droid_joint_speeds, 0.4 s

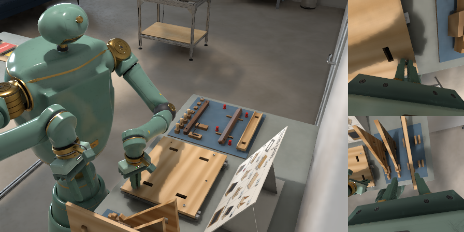R joints 97 59 -71 112 129 -120 78, 472 -279 314, 26 5 -97, 27 -96 2, 45. L joints 52 11 -68 102 101 -135 111, 375 5 56, -1 0 -100, -27 -96 0, 9. Torso joints 381. Base. Camera 1084 -680 1037, -51 65 -56, 78 63 2

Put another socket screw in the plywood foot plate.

[0.00, 0.00, 0.00, 0.00, 0.00, 0.00, 0.00, 0.59, -0.03, 0.00, 0.00, -0.01, -0.05, 0.02, -0.03, 0.95, 0.000, 0.000, 0.000, 0.000]
